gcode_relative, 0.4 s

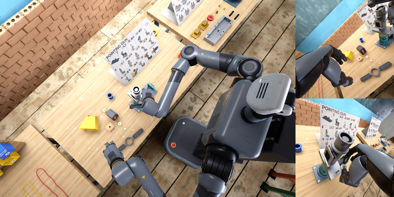R 497 29 230, 10 7 -99, 40 -92 -2, 6, tips 17 29 108, 25 58 109, 6 44 65, -14 42 58. L 469 371 335, 0 0 -100, -94 34 0, 54, tips 17 -12 123, 27 -82 125, 6 -82 125, -13 -41 67. Base. Camera 323 307 1302, 14 -26 -96, -88 -47 0

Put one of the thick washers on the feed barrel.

T1 G91 G1 X0.2 Y0.2 Z-10.2 A0.0 B0.0 C0.0 S0.0
T2 G91 G1 X0.6 Y0.1 Z-0.5 A0.0 B0.0 C0.0 S53.8
